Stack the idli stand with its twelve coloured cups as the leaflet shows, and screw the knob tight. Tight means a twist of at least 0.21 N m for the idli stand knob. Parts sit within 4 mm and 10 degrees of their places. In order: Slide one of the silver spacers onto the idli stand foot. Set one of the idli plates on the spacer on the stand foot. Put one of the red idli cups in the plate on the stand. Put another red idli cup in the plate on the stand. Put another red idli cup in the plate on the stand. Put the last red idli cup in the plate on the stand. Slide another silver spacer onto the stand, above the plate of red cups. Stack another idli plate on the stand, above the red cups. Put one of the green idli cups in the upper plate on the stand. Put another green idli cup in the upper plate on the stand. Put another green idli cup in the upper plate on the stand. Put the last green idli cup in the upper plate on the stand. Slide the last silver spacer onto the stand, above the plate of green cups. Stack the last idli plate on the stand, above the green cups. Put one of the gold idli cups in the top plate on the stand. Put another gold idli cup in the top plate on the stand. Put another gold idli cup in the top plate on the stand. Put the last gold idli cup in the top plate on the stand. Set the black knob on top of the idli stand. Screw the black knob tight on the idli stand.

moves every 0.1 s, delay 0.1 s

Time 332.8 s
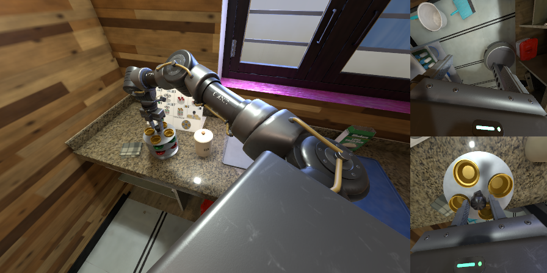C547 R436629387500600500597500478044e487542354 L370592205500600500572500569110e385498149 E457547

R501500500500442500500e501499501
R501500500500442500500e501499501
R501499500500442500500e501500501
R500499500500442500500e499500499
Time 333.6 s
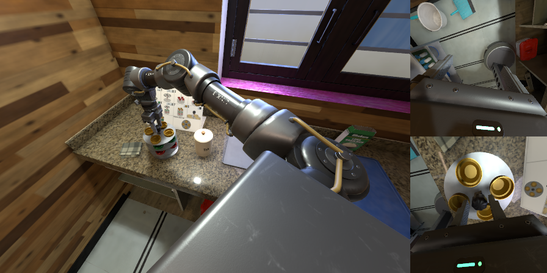C547 R436629387500600500515500599044e487541353 L370592205500600500572500569110e385498149 E457547

R501500500500442500500e501501501
R500500500500443500500e500501500
R500500500500449500500
R500500500500458499500
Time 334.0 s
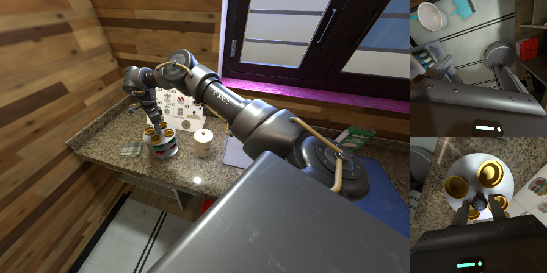C547 R436629387500600500438500578044e487542354 L370592205500600500572500569110e385498149 E457547

R500500500500475500500
hold
R501499500500499500500
hold
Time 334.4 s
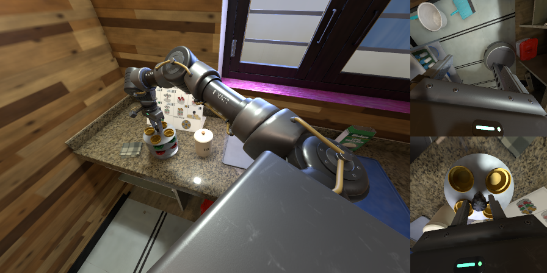C547 R436629387500600500417500556044e487540353 L370592205500600500572500569110e385498149 E457547

hold
R500500500500500500460
R500500500500500500460
R500500500500500500460
R500500500500500500467
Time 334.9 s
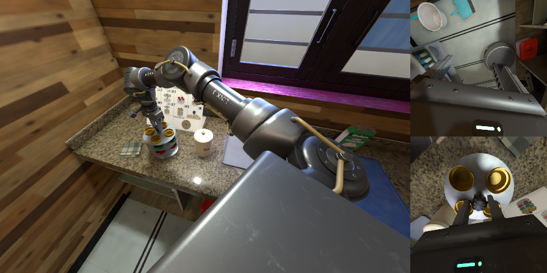C547 R436629387501600500417500556033e487540353 L370592205500600500572500569110e385498149 E457547

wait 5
R501500500
hold
hold
R501500500500511500500
R501500500500524500500
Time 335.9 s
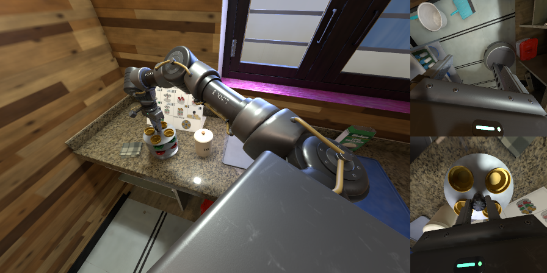C547 R436629387501600500417500556030e487540353 L370592205500600500572500569110e385498149 E457547

R500501500500538500500
R500501500500548500500
R501501499500554500500
R501501499500555500500
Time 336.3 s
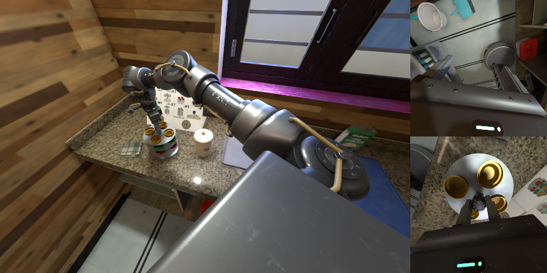C547 R436629387501600500453500588030e486543353 L370592205500600500572500569110e385498149 E457547

R501502499500555501500
R501502499500556501500e503503502
R502502499500556500500
R502502499500555500500e502500502
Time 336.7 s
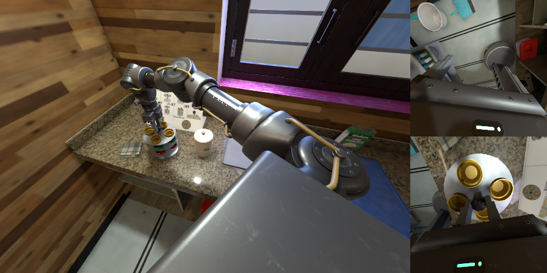C547 R436629387500600500529500596030e486546353 L370592205500600500572500569110e385498149 E457547

R502502499500555500500e503499502
R501502499500555500500
R502502499500554500500e501503502
R501503498500555500500e502499503
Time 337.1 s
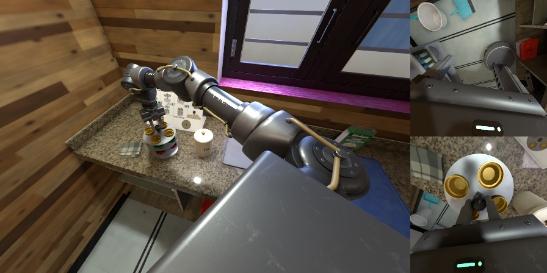C547 R436629388500600500588500547030e486546353 L370592205500600500572500569110e385498149 E457547

R501503498500555500500
R501503498500555500500e501502500
R501503498500555500500e502500501
R500503498500555500500e501498501
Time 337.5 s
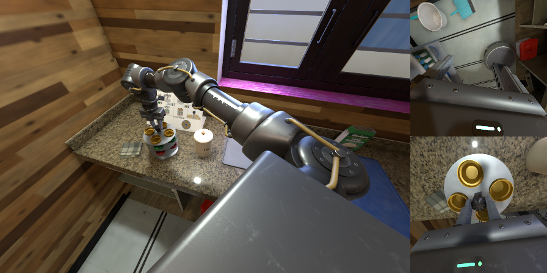C547 R436629388500600500596500472030e486547353 L370592205500600500572500569110e385498149 E457547

R500503498500555500500
R500503498500553500500e501501502
R500503498500544500500
R500503498500532500500
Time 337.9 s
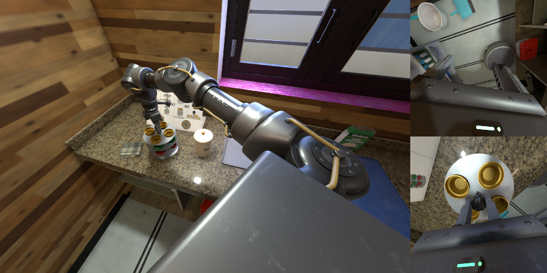C547 R436629387500600500548500412030e486546353 L370592205500600500572500569110e385498149 E457547

R500503498500518500500
R500503499500507500500
hold
hold
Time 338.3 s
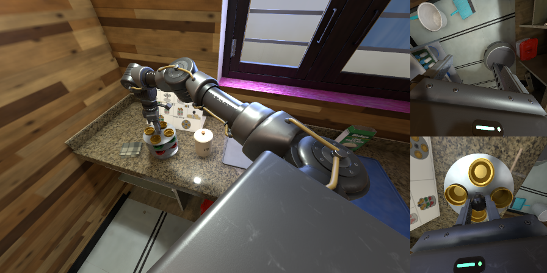C547 R437629387500600500520500402030e486547353 L370592205500600500572500569110e385498149 E457547

hold
R499503499501513500500e502496502
R499503498501526500500
R499503499501530500500e501498502
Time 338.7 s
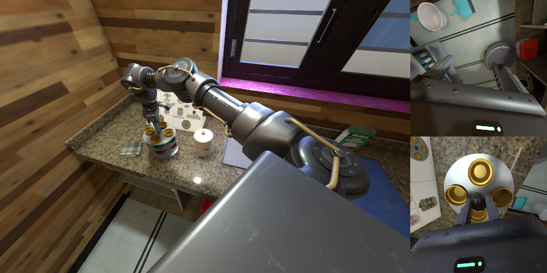C547 R437629387500600500513500401030e486546354 L370592205500600500572500569110e385498149 E457547

R499503499500525500500
R499503499500515500500
hold
hold
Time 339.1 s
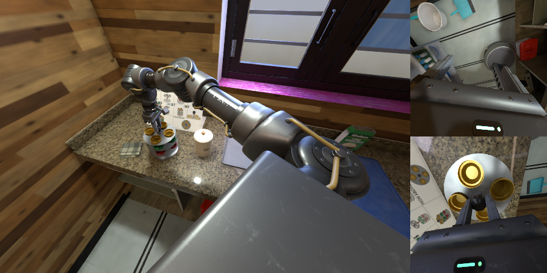C547 R437629387500600500479500402030e486547354 L370592205500600500572500569110e385498149 E457547

R499503500500513500500e501500502
R499503500501527500500 Le500500500
R499503500501530500500
R499503500500525500500e500498501
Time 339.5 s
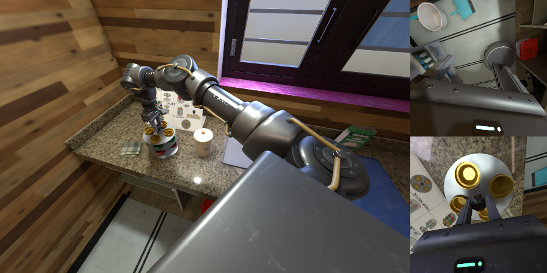C547 R437628387501600500461501408030e486545354 L370591205500600500572500569110e385498149 E457547

R499503500500515500500
hold
hold
hold
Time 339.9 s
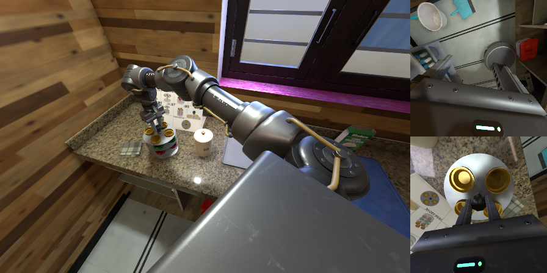C547 R437629387501600500441501419030e486545354 L370592205500600500572500569110e385498149 E457547

R500503500501506500500
R500503500501512500500
R500503500500513500500
R500503500500511500500
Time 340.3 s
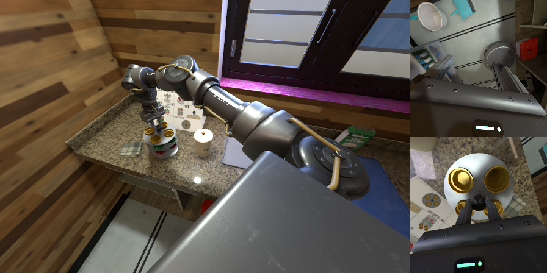C547 R437629387500600501435501424030e487546354 L370592205500600500572500569110e385498149 E457547

R500503500500507500500
hold
hold
R500503500500501500516
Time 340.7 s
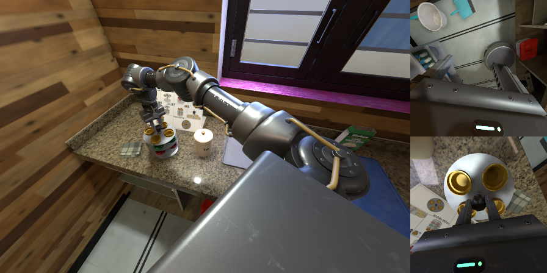C547 R437629387500600501428501430030e487546354 L370592205500600500572500569110e385498149 E457547

hold
hold
hold
hold
R500500500
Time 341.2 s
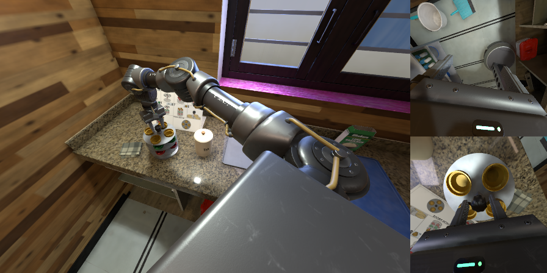C547 R437630387500600500428501431046e487547354 L370592205500600500572500569110e385498149 E457547

hold
hold
hold
R500489500500500500540
R500477501500500500540e502480500
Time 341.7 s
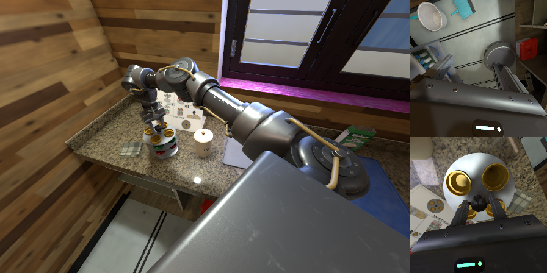C547 R437630387500600501428501431046e487547354 L370592205500600500572500569110e385498149 E457547

R503467502501499501540e512469505
R509464502503499502540
R521464507505498504540
R532466510507496507529e561464527
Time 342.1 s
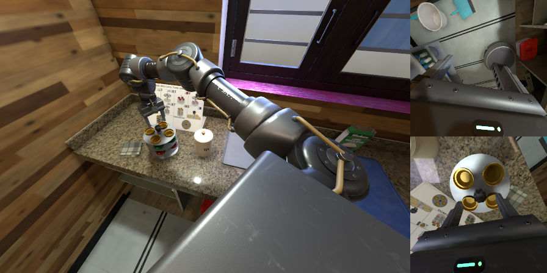C547 R438619388499600503428501430081e492536356 L370592205500600500572500569110e386498149 E457547

R542473512509495507500e571469526
R546480510510495507500e569478521
R546488506510495505500
R543492502509496504500
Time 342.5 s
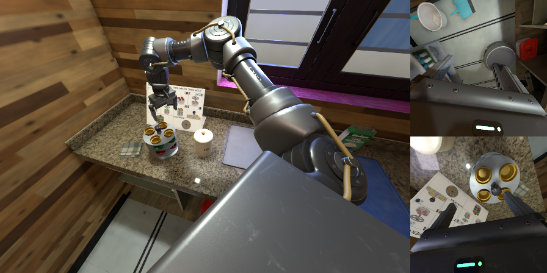C547 R453607392489598515432504426110e517525366 L369592205500600500572500569110e385498149 E457547

R536496499507497503500
R525498498504498502500
R514499498
hold
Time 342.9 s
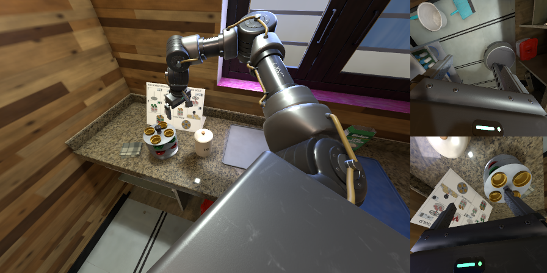C547 R468605392483596524435508424110e538523370 L369592205500600500572500569110e385498149 E457547

hold
hold
hold
hold
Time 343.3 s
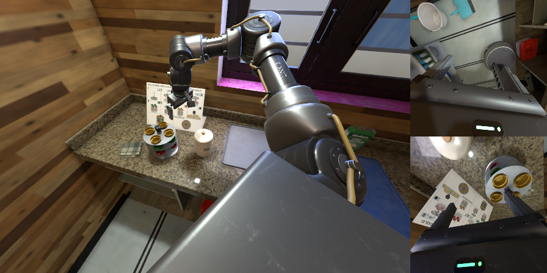C547 R469605392483596524436508424110e539523370 L370592205500600500572500569110e385498149 E457547

hold
hold
hold
hold
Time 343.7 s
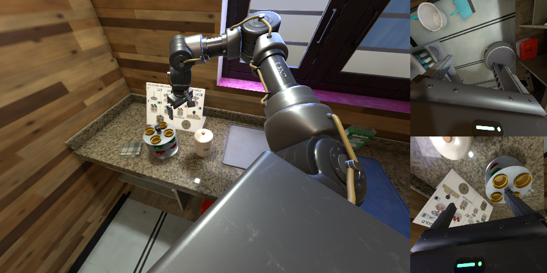C547 R469605392483596524436508424110e539523370 L370592205500600500572500569110e385498149 E457547

R500500500
hold
hold
hold
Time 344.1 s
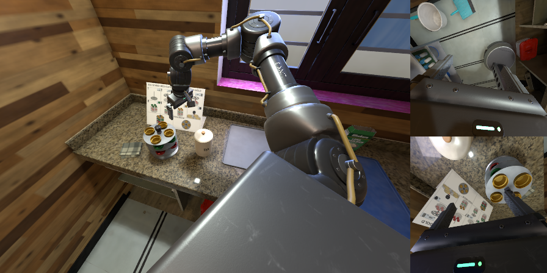C547 R469605392483596524436508424110e539523370 L370592205500600500572500569110e385498149 E457547

hold
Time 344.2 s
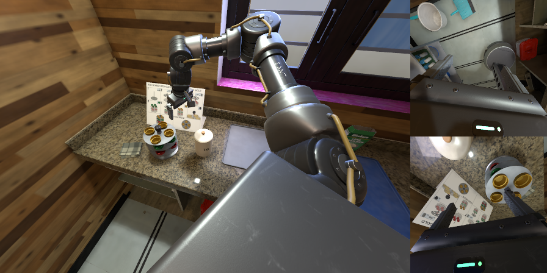C547 R469605392483596524436508424110e539523370 L370592205500600500572500569110e385498149 E457547

hold
hold
R500500500
done
